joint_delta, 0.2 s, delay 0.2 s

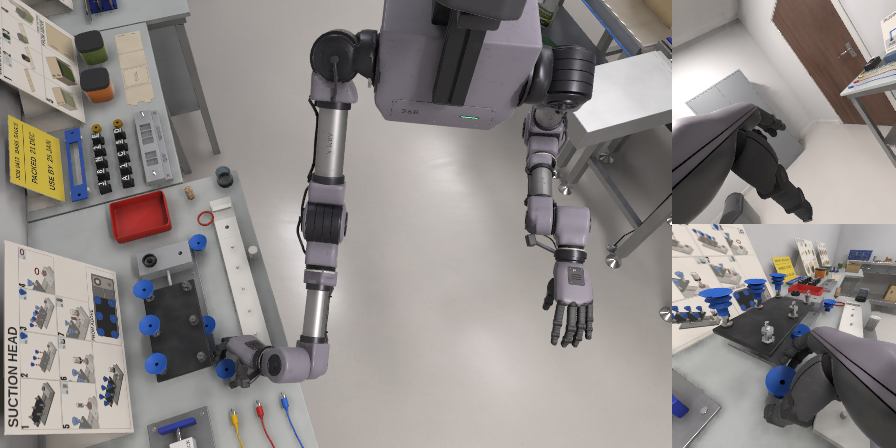R joints 37 0 30 -45 -87 166, 551 -420 34, 33 -44 -84, -80 -59 0, 60, tips 15 9 124, 24 84 125, 5 85 125, -11 40 66, -27 37 60. L joints -30 12 134 -2 -37 14, 399 300 182, 50 0 -87, -87 0 -50, 96, tips 15 12 123, 26 -105 124, 5 -106 125, -16 -106 122, -40 -102 103. Torso joints 578. Base. Camera 858 -135 1306, -50 -5 -87, -12 99 1

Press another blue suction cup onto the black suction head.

R498500503501500498497t500503500i500498500m500498500r500500501l500500500 B500500500
